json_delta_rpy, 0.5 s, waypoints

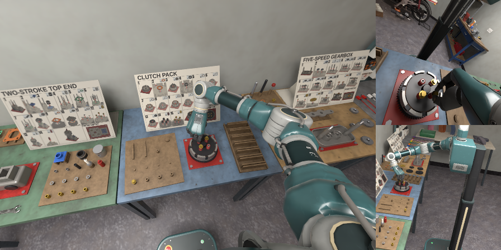R 503 -143 903, 1 0 -100, -89 46 -1, 1, tips 15 35 124, 16 58 126, 7 45 63, -10 42 56, -22 41 51. Base. Head -11 53. Camera 128 -18 1527, 59 -11 -80, -19 -98 0

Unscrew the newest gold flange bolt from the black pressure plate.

{"arm": {"position": {"x": 0.3, "y": -0.2, "z": 0.5}, "rotation": {"roll": -0.7, "pitch": 0.5, "yaw": 18.8}, "grip": 0.00, "thumb": {"thumb_x": 1.6, "thumb_y": 10.1, "thumb_z": -3.6}, "index": {"index_x": 1.5, "index_y": -11.1, "index_z": -3.7}, "middle": {"middle_x": 0.0, "middle_y": 0.0, "middle_z": -0.2}, "ring": {"ring_x": -0.3, "ring_y": 0.2, "ring_z": -0.4}, "little": {"little_x": 0.1, "little_y": 0.9, "little_z": -1.0}}, "base": {"forward": 0.1, "left": 0.0, "turn_left": 0.0}}
